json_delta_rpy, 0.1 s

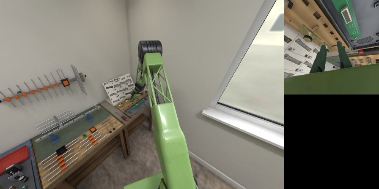R 906 44 72, 16 42 -89, -95 -17 -25, 31. Base. Camera 25 170 760, 79 -23 -56, -28 -96 0

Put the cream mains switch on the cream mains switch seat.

{"arm": {"position": {"x": 13.4, "y": -9.6, "z": -2.4}, "rotation": {"roll": -3.0, "pitch": 0.5, "yaw": 2.3}}}
